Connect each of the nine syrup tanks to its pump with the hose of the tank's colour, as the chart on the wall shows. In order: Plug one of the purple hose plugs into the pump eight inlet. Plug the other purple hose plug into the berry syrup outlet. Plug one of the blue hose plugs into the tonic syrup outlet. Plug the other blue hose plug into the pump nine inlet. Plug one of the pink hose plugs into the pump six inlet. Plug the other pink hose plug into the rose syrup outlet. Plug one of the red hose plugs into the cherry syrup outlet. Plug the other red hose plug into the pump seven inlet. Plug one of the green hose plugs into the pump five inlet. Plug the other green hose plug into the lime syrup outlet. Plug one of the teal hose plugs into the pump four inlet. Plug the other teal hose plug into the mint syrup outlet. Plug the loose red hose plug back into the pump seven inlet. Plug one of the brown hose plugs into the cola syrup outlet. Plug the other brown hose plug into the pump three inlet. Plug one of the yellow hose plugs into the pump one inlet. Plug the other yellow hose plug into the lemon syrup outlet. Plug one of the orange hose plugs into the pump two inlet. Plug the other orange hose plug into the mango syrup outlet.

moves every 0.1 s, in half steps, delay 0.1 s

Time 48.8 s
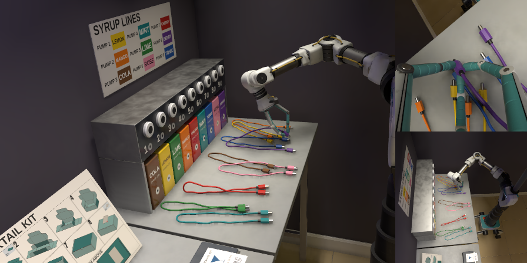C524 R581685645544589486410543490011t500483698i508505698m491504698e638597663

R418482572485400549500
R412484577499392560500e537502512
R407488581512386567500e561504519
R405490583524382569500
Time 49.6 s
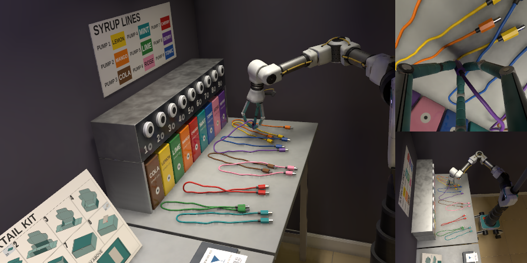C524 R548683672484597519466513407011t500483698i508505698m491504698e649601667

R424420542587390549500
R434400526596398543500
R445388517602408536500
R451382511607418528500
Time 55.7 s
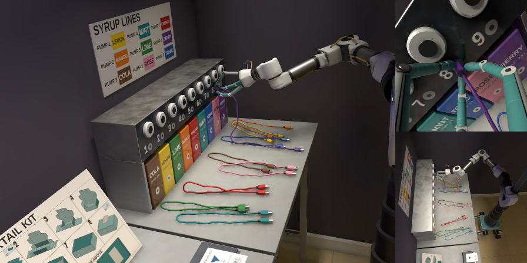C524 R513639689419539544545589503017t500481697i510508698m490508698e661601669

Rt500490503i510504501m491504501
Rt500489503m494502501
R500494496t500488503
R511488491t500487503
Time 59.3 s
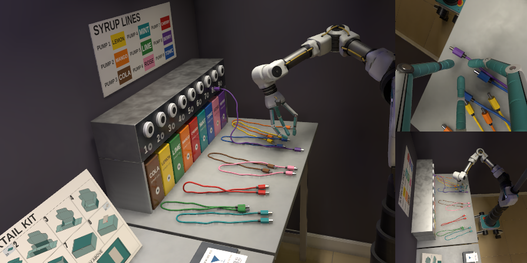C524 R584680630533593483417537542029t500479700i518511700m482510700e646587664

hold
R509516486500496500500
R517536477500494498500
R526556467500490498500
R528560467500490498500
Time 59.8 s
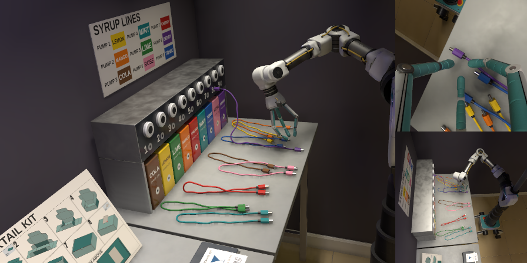C524 R585682629533593483417537541029t500479700i518511700m482510700e646588664

R521556473500492500500
R513548483
R507540490e496516502
R504532496e492510500
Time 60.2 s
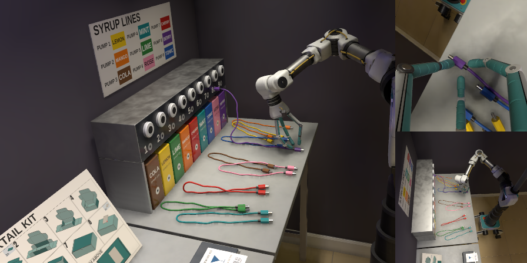C524 R589691625535592485415538537029t500479700i518511700m482510700e644592664

R506520496
R510510493
R515508491
R517510491500500498500t500503500i497498500m503499500
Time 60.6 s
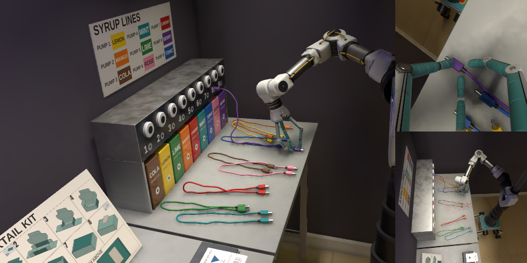C524 R589695625535592485415538537029t500478699i518511700m482510700e644592664

R512510493497500490500t500501500i496497500m505497500
R508512494493500482500i496497500
R504512496493500482500t500499500i495498500m505497500
Ri495498500m505498500
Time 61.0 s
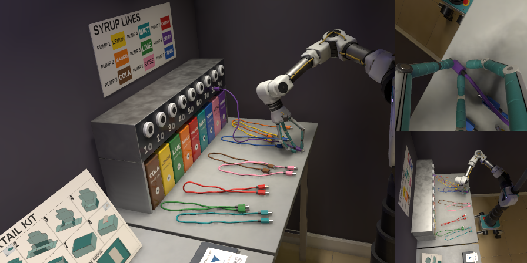C524 R591695624539591484417542536023t500478699i514508699m486507700e642593664

Ri496499500m501501500
R506504496t500499500i496499500
R506496496t500505499i494498498m507497498
R506488496t500512497i487493495m515492495
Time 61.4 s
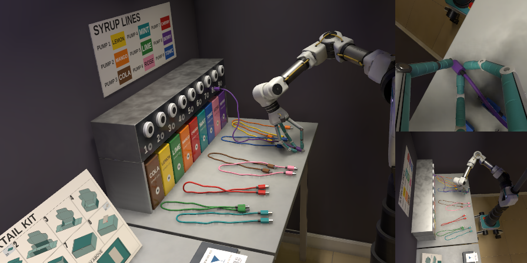C524 R591696624543588482419547535019t500477699i511505699m488506699e639594663

R504476496t500517495i481490491m522488491
R502462498i481489491
R500450498t500513496i481490491
R500444498m517489491
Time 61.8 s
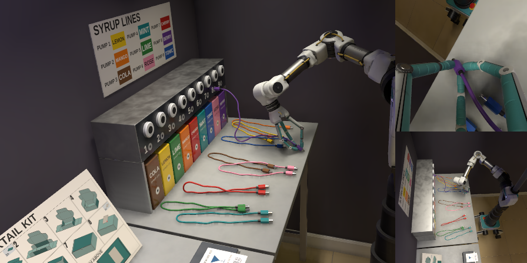C524 R592693624544588482419547535012t500481698i508504698m492505699e640593663

R502454496i483490492
hold
R502486496
hold
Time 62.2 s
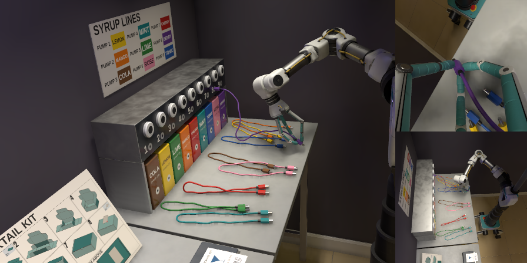C524 R592686624543588482419547535012t500481698i508504698m492504698e642590663

hold
hold
R500476502488476505500t500516495i479488490m520487490e506494500
R500454508475450511500t500522492i472484485m528482485
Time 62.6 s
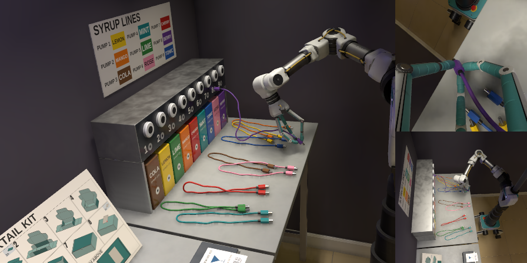C524 R592686623544588482419547535012t500481698i508504698m492504698e642590663

R499426520465426518500t500523491i471483484m529482484
R498410528463412524500m529482484
R498394544474402533500e559484511
R495388558488392541500m529481484e570476510
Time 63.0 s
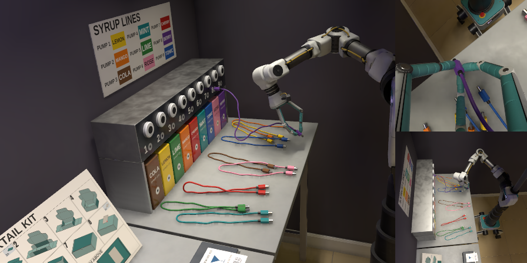C524 R591676627542589483409542495011t500482697i507504697m492504698e646589664

R489386584506382542500e572474508
R480396605520374539500e570484508
R467418626537366528500e554496507
R454446638547360519500e548512509
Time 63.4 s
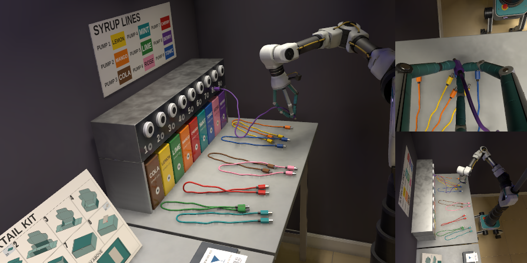C524 R588660642524597505423523441011t500482697i507504697m492504698e656585666

R442478641558356509500e542528510
R432506641562354499500e543542512
R423532634564354493500e553554515
R413550627567356492500e561562513
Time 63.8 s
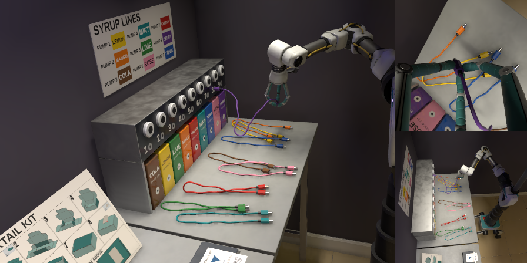C524 R577656666500591542480541411011t500482697i507504697m492504698e663588667

R405566619567362492500i473482485e567576514
R400578613564368495500e571588512
R396588607564378499500
R394594600564388505500e552588503
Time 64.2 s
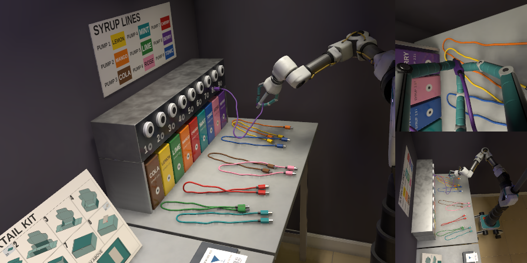C524 R559665686465574557539567437011t500482697i507504697m492503698e670597669

R395592590565402512500e528580502
R402592577567414514500
R415584559571426514500
R430576542569438512500
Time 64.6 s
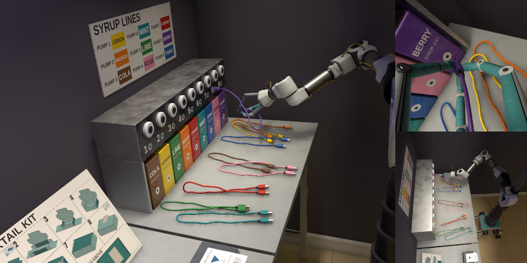C524 R540676701433551554554583488011t500481697i507503697m492503698e675609670

R449562523552456509500
R465548512
hold
Rt500524492i471484485m531483484
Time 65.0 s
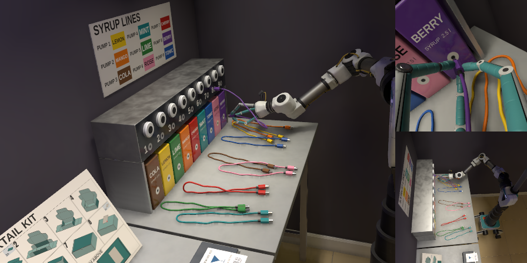C524 R531684706420534549549584522011t500481697i507503697m492503698e670618669

hold
hold
hold
hold
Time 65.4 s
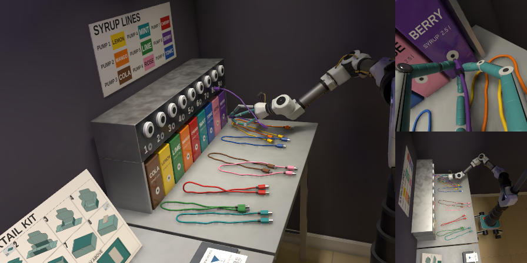C524 R530685706419533548549584523010t500482697i507504697m492504698e669619669

hold
R500496498
hold
hold
R500494496
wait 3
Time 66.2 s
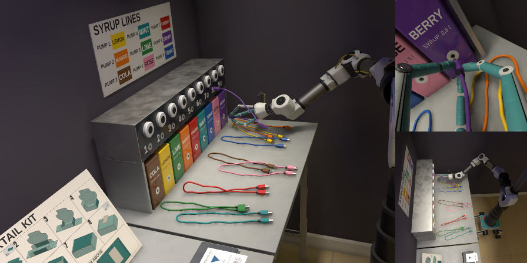C524 R530685706419533548549584523010t500482697i507504697m492504698e669619669

R492494504
R486494507500498500500
R481492509
R484494505
R488494503
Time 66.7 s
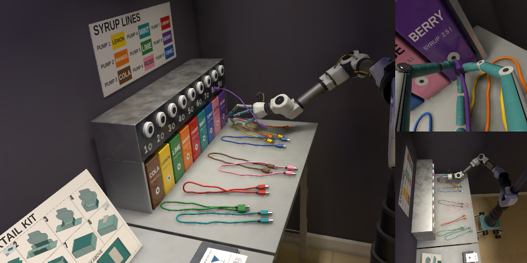C524 R528685707419534548548584523010t500482697i507504697m492504698e668620669

R490494503
R488496501
R488496501
R488496503
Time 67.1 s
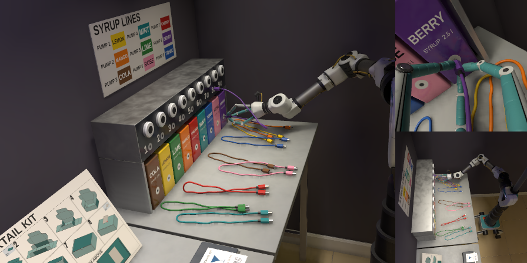C524 R526685708419534547548584523010t500482697i507504697m492504698e666620669

R484496505i471482484m531482483
hold
hold
R488494505t500521492i472480484m532480482
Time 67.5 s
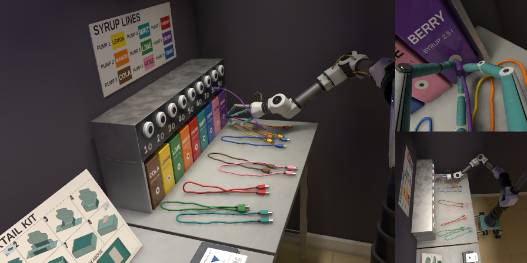C524 R526685708419534547548584523011t500484697i506506697m492506698e665620669

Ri472481485m532481483
hold
hold
hold
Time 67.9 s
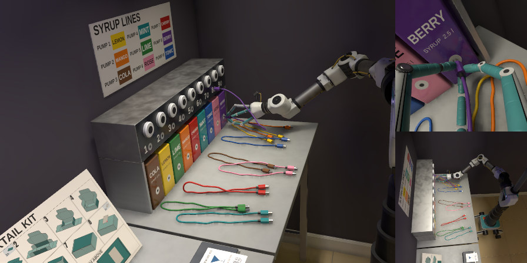C524 R525685708419534547548584524011t500485696i505507697m491506699e665620669

hold
hold
R500494500
R508494496
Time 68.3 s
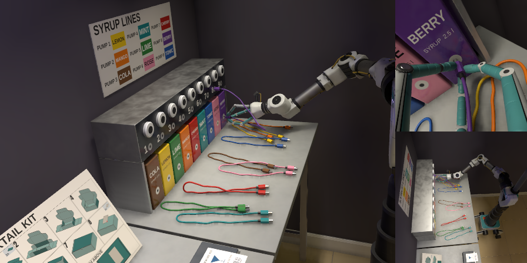C524 R525685708419534547548584523011t500485696i505508697m491507699e664620669

R516494493
R521494489
R521496489
hold
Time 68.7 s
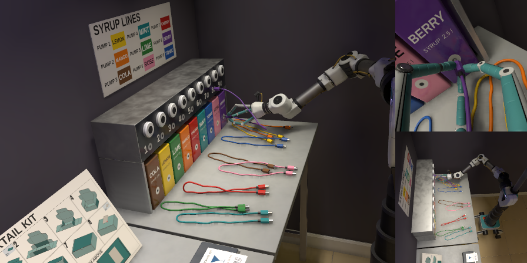C524 R527685708419534547548584524010t500484696i506506697m492506699e666620669

hold
hold
hold
hold
hold
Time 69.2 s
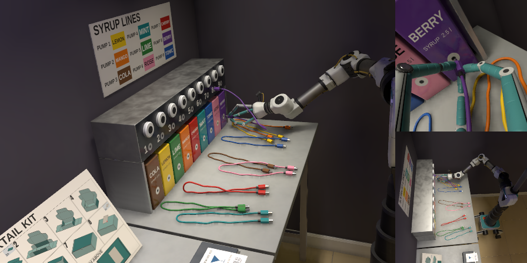C524 R528685707419534547548584524010t500484696i506506697m492506699e668620669

R494496500504498506500
R488496501505498512500
R486498501
R486496501504498508500
R488496501
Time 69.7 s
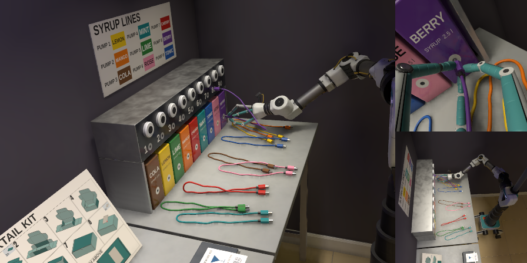C524 R527684708417530547545585525010t500484696i506506697m492505699e667622669

R490494501
R490496501
R486496503
R482496503
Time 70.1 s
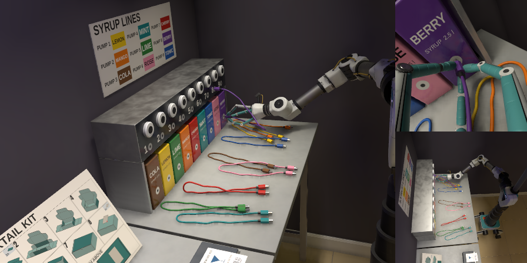C524 R526684708416528547543586526010t500484696i505506697m492506699e666623669

R480494505
hold
hold
R484492507
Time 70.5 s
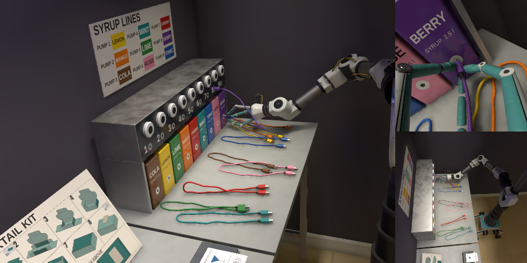C524 R525685708416528547543586526011t500485695i505508697m491507699e665623669

hold
hold
hold
hold
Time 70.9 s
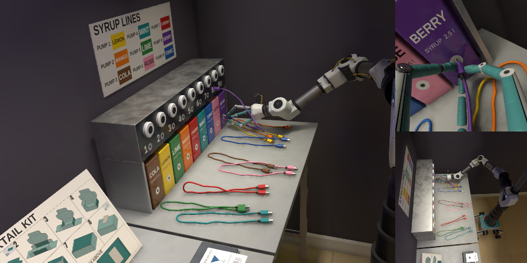C524 R525685708416528547543586526011t500486695i504509697m491508699e665623669

hold
R496492502
R504492498
R512492495
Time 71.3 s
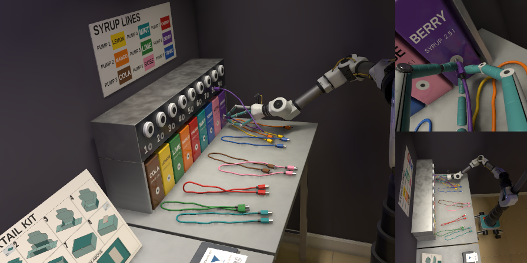C524 R525685708416528547543586526011t500486695i504509697m491508699e665623669

R517494491
R515494491
hold
hold
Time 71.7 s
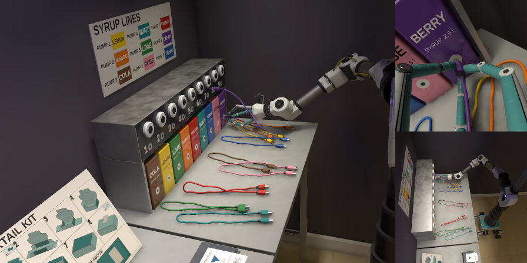C524 R526685707416528547543586526010t500484696i505507697m491506699e667623669

R504494496
hold
hold
hold
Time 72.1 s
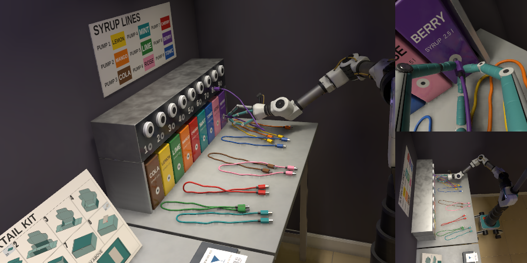C524 R527685707416528547543586526010t500484696i505507697m492506699e668623669

R498496498
R496496500502498502500
R492496502
R490496501
R490494501
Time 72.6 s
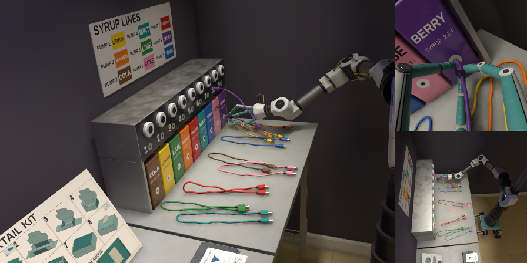C524 R527684708416527547543586527010t500484696i505507697m492506699e667623669

R490494501
R490494501
R486494503
R482494505
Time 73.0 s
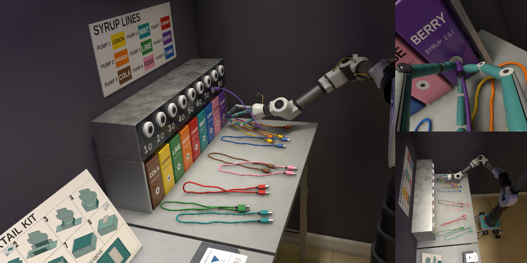C524 R525684708416527547542586527010t500484696i505507697m491506699e666623669

R480494507
hold
hold
hold
